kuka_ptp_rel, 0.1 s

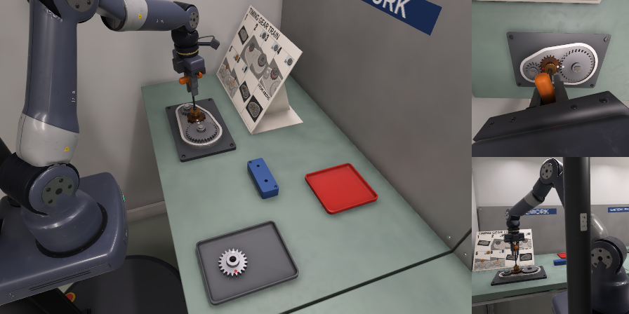R joints -40 37 73 0 70 22, 448 322 138, 0 0 -100, 30 -95 0, 17. Torso joints 491. Base. Camera 309 -532 664, 22 68 -69, 95 -33 -2

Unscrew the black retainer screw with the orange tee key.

PTP_REL {A1 0.04, A2 0.08, A3 -0.14, A4 0.05, A5 0.15, A6 -11.06}
GRIP(0.2)
